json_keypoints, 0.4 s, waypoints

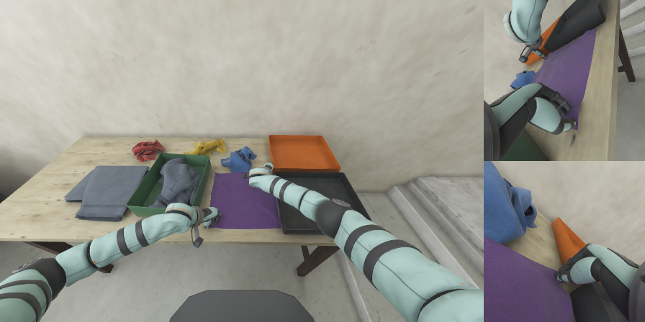R 651 -131 814, 30 -17 -94, 81 -47 34, 0, tips 12 39 104, 17 38 104, 5 40 106. L 396 112 813, -1 0 -100, -77 64 1, 13, tips 12 -26 104, 18 -52 105, 4 -52 105. Base. Head 0 40. Camera 116 1 1428, 71 0 -70, 0 -100 0
{"right": {"points": [615.1, -110.4, 926.9, 642.6, -126.2, 810.7, 658.9, -135.5, 817.6], "thumb": [12.1, 39.2, 104.4], "index": [17.2, 38.3, 104.2], "middle": [4.9, 40.4, 106.2]}, "left": {"points": [396.4, 111.9, 932.9, 382.8, 123.0, 813.0, 408.5, 101.6, 812.8], "thumb": [12.4, -26.2, 104.2], "index": [18.1, -52.4, 104.9], "middle": [3.6, -52.0, 104.8]}, "base": [0.0, 0.0, 0.000], "head": [0.000, 0.699]}

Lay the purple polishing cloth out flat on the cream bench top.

{"right": {"points": [615.5, -110.0, 929.4, 642.3, -125.6, 813.0, 658.6, -135.0, 819.8], "thumb": [13.1, 37.7, 103.4], "index": [17.7, 43.8, 104.2], "middle": [3.9, 44.4, 104.7]}, "left": {"points": [396.5, 111.8, 932.8, 382.7, 123.0, 812.9, 408.8, 101.3, 812.7], "thumb": [12.3, -26.0, 104.0], "index": [18.2, -52.6, 105.0], "middle": [3.7, -52.2, 104.9]}, "base": [-0.3, 0.0, 0.000]}
